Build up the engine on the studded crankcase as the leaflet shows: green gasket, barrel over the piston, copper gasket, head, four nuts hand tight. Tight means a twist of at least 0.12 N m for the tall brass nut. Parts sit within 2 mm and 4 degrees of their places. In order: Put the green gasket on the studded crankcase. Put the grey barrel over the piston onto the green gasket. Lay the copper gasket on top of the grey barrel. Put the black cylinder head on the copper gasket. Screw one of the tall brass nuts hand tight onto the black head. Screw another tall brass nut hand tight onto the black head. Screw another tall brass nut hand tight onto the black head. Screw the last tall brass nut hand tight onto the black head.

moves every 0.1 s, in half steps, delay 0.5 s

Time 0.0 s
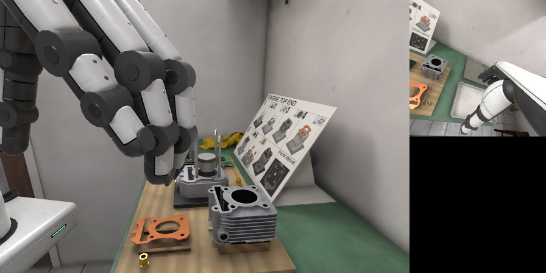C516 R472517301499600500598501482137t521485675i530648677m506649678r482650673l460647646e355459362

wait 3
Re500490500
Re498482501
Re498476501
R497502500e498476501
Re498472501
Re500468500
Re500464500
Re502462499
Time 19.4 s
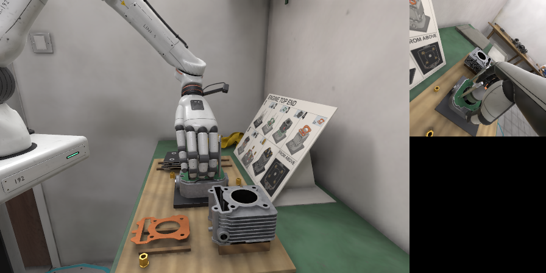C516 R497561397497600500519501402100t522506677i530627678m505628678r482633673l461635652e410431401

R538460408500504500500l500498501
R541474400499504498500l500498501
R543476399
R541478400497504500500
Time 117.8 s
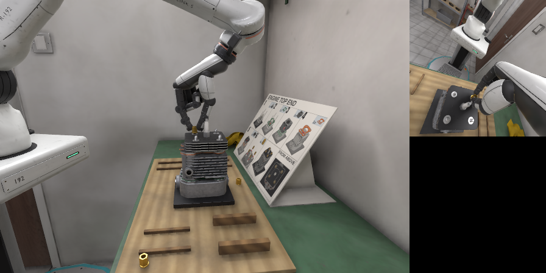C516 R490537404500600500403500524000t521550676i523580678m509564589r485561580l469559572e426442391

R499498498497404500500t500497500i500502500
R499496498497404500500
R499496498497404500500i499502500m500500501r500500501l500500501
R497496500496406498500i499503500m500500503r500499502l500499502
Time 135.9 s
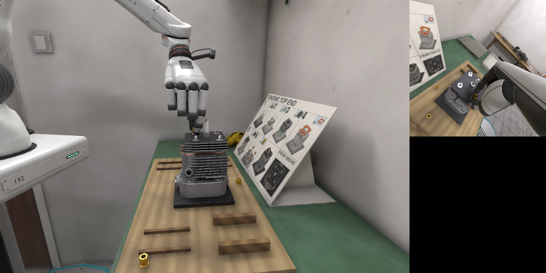C516 R491537403499600499540500408010t521544677i522589678m509562604r486557594l470555585e390421397

Rt500505500i500494500
R499496498500502500500t500506500
R499496498500508500500t500503500i500497500
R499498498500520500500t500508498i501492498m500500498r500500499l500500499
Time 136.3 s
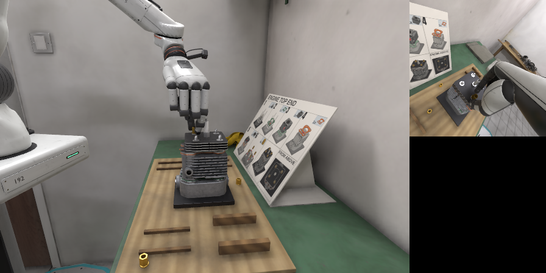C516 R491537403500600499543499410010t521544677i522588678m509562606r486557594l470555585e390421396

R497500497500550500500t500502500i500499500m499500500r499500500l499500500
R497502497500580500500i500499500m499500500l500500501
R499502498501594502500m500500501r500500501l500500501
R499502498501596502500l501500500
R497502497501598502500t501503499
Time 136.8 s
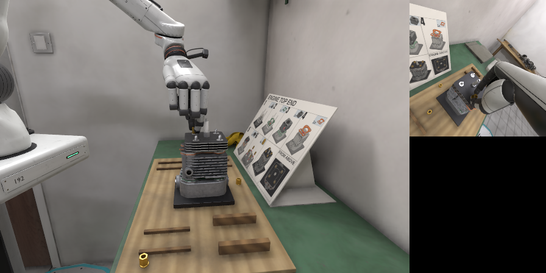C516 R491537403500600499540499409003t521549677i522584679m509562606r486557594l470555585e390421397

R497502497501596502500
R497502497501596502500
R497502497503596503500t501503499i500498499
R497502497504596502500
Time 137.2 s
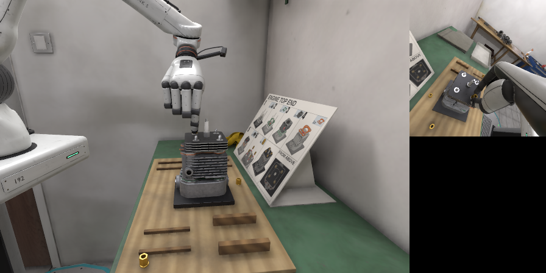C516 R491537403501600500480500402002t521549677i522583679m509562605r486557594l469555585e407430402

R497500497503598500500t501504499
R497500497503596500500
R497500497503590500500
R497498497504554499500
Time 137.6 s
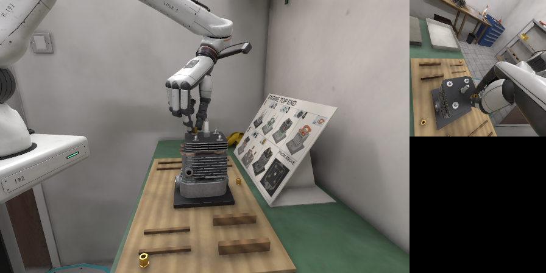C516 R491537404501600499420500440002t521550677i522583679m509562605r486557594l470555585e421439401

R497498497504520499500t501504499i500498499
hold
Rt502505499
Rt502501499i500501500
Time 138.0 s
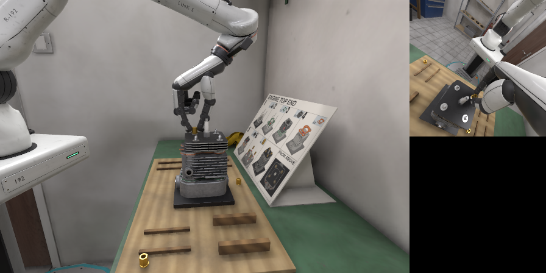C516 R491537404500600498400500500002t521550677i522583678m509562606r486557594l470555585e426443395

R497498497500488500500t502498499i500505500
R497498497500470500500t501497499i499505500
R497498500500442500500t501497500i499505500
R497498500499418498500t499497500i499502500
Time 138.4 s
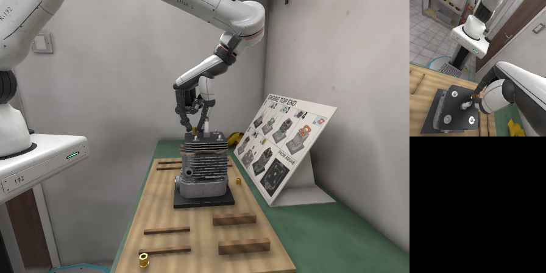C516 R491537404500600500403500524002t521550677i522583678m509562606r486557594l470555585e426442391

R497498500499408498500
R497498497497406500500
R500498497496404501500t499499501
R499498498497406500500
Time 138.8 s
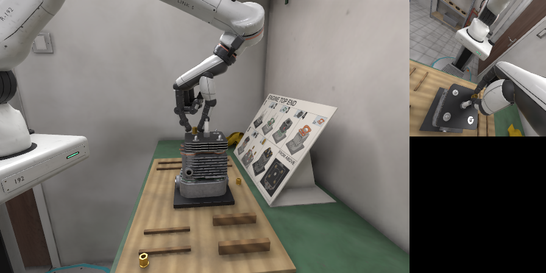C516 R491537403500600501400500508006t522548676i522587678m509562606r486557594l470555585e426443394

R497496500497408500500
R497496500496406498500
R499496498497404497500
R499496498499406498500
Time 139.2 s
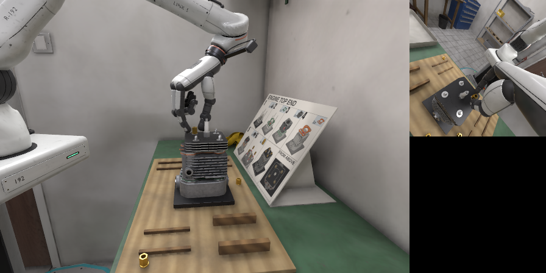C516 R491537403500600501418501442009t522545676i522588678m509562606r486557594l470555585e419438401

R497494500499406498500
R497496503500412497500
R496496501500446497500
R497496500500482497500
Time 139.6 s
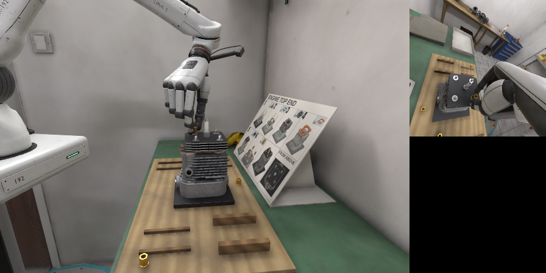C516 R491538403499600500476500403009t521544677i522588678m509562606r486557594l470555585e405428402

hold
hold
Rt500504500i500499501
Rt500506500i500496501
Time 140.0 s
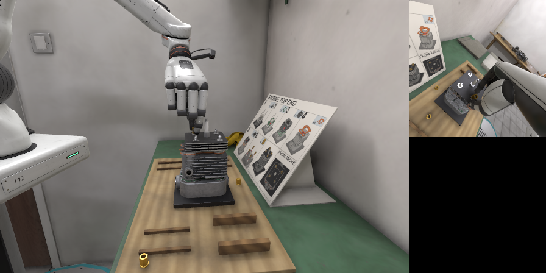C516 R491537403499600499540500408009t521544677i522588678m509562606r486557594l470555585e390421397

R497498497500502500500
R497498497500504500500t501505499i501495499
R499498498500508500500t500502499
R499500498500518500500
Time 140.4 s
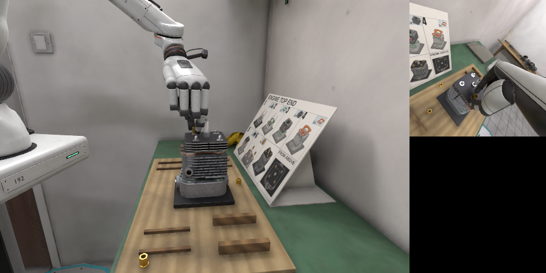C516 R491537403500600499543500410009t521545677i522588678m509562606r486557594l470555585e390421396

R500500497502548499500i500499500
R500500497500578500500t501503499i500497499r500500499
R499500498500596500500t502508498i501493498m500500497r500501497l500501497
R499500498501598502500t503513496i502489496m500499495r500500496l501500496
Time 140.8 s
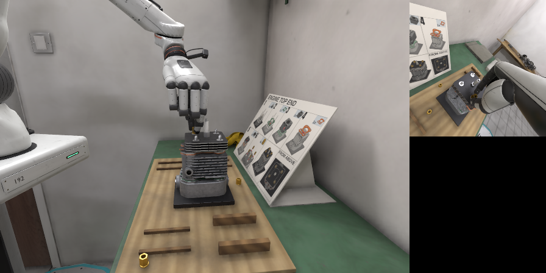C516 R491537403500600499541499409002t521550677i522583678m509562606r486557594l470555585e390421396

R497500497501596502500r500500496l501501496
R499500496501596502500t502512497m500500495r500500496l501501496
R500500497501596502500t502513496i501489496m500500495r500500496l501501496
R500500497503596503500t502515496i501487496r500500496
